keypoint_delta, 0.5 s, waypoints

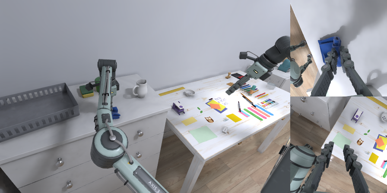R 422 355 611, -30 91 28, 68 0 73, 28. L -150 502 607, -6 99 10, -48 -12 87, 8. Camera 542, 4 57 82, 100 -6 0

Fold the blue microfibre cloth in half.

R500500500500500500500500500 L491501518498499505493500513
